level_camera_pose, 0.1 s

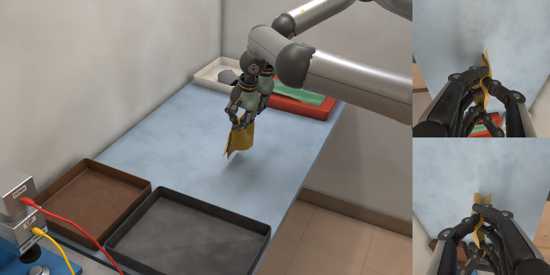R 156 744 1252, -18 98 4, 84 18 -51, 0, tips 0 -11 144, 23 -6 144, 0 7 148, -23 -2 146. L 105 743 1166, -12 98 14, -85 -18 50, 1, tips 0 11 144, 23 5 144, 0 -7 148, -23 3 145. Base. Camera 933, 0 56 83, 100 0 0
R539686563482598504584518449000t500500500i500500500m500500500r500500500 L526686542488598514415482550001t500500500i500500500m500500500r500500500 B500500500

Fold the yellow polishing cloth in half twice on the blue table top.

Rt500512495m500491496r500496498 L526686542488598514415483550000t500490495i500501499m500510496r500502499 B475478519
